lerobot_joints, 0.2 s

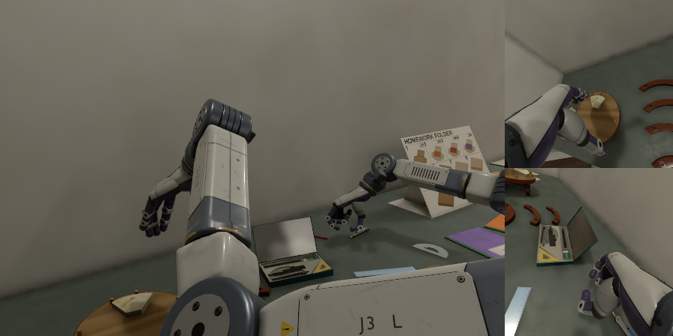R joints 6 54 8 76 85 -67 -28, 505 -514 823, -4 30 -95, 98 20 2, 15, tips 18 26 107, 17 68 108, 6 44 74, -10 40 66, -22 39 59. L joints 67 8 -52 84 28 -97 50, 649 6 1017, 0 0 -100, -100 0 0, 96, tips 15 12 123, 21 -106 124, 4 -106 125, -13 -107 122, -28 -104 102. Torso joints 689. Base. Camera 232 476 1296, 48 -84 -26, -87 -49 -4
{"right_j1.pos": 5.9, "right_j2.pos": 54.3, "right_j3.pos": 7.5, "right_j4.pos": 75.6, "right_j5.pos": 84.6, "right_j6.pos": -66.8, "right_j7.pos": -27.5, "right_grip.pos": 16, "right_thumb_x.pos": 17.7, "right_thumb_y.pos": 25.6, "right_thumb_z.pos": 106.8, "right_index_x.pos": 17.5, "right_index_y.pos": 67.5, "right_index_z.pos": 108.3, "right_middle_x.pos": 6.2, "right_middle_y.pos": 43.6, "right_middle_z.pos": 74.2, "right_ring_x.pos": -9.6, "right_ring_y.pos": 40.0, "right_ring_z.pos": 65.7, "right_little_x.pos": -21.5, "right_little_y.pos": 39.1, "right_little_z.pos": 59.2, "left_j1.pos": 66.7, "left_j2.pos": 8.3, "left_j3.pos": -51.7, "left_j4.pos": 84.1, "left_j5.pos": 28.1, "left_j6.pos": -96.8, "left_j7.pos": 49.8, "left_grip.pos": 100, "left_thumb_x.pos": 15.0, "left_thumb_y.pos": 12.0, "left_thumb_z.pos": 123.1, "left_index_x.pos": 21.1, "left_index_y.pos": -105.6, "left_index_z.pos": 124.2, "left_middle_x.pos": 4.0, "left_middle_y.pos": -106.2, "left_middle_z.pos": 125.3, "left_ring_x.pos": -12.6, "left_ring_y.pos": -106.9, "left_ring_z.pos": 121.5, "left_little_x.pos": -28.2, "left_little_y.pos": -104.4, "left_little_z.pos": 102.2, "t1.pos": 689.1, "forward.pos": 0.0, "left.pos": 0.0, "turn_left.pos": 0.0}

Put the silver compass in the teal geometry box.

{"right_j1.pos": 3.9, "right_j2.pos": 55.1, "right_j3.pos": 10.5, "right_j4.pos": 73.2, "right_j5.pos": 82.7, "right_j6.pos": -63.4, "right_j7.pos": -22.4, "right_grip.pos": 16, "right_thumb_x.pos": 17.6, "right_thumb_y.pos": 25.4, "right_thumb_z.pos": 106.8, "right_index_x.pos": 17.5, "right_index_y.pos": 67.6, "right_index_z.pos": 108.3, "right_middle_x.pos": 6.3, "right_middle_y.pos": 43.6, "right_middle_z.pos": 74.3, "right_ring_x.pos": -9.7, "right_ring_y.pos": 39.8, "right_ring_z.pos": 65.2, "right_little_x.pos": -21.4, "right_little_y.pos": 39.1, "right_little_z.pos": 59.3, "left_j1.pos": 66.7, "left_j2.pos": 8.3, "left_j3.pos": -51.7, "left_j4.pos": 84.1, "left_j5.pos": 28.0, "left_j6.pos": -96.8, "left_j7.pos": 49.8, "left_grip.pos": 100, "left_thumb_x.pos": 15.0, "left_thumb_y.pos": 12.0, "left_thumb_z.pos": 123.1, "left_index_x.pos": 21.1, "left_index_y.pos": -105.6, "left_index_z.pos": 124.2, "left_middle_x.pos": 4.0, "left_middle_y.pos": -106.2, "left_middle_z.pos": 125.3, "left_ring_x.pos": -12.6, "left_ring_y.pos": -106.9, "left_ring_z.pos": 121.5, "left_little_x.pos": -28.2, "left_little_y.pos": -104.4, "left_little_z.pos": 102.2, "t1.pos": 689.1, "forward.pos": 0.0, "left.pos": 0.1, "turn_left.pos": 0.0}
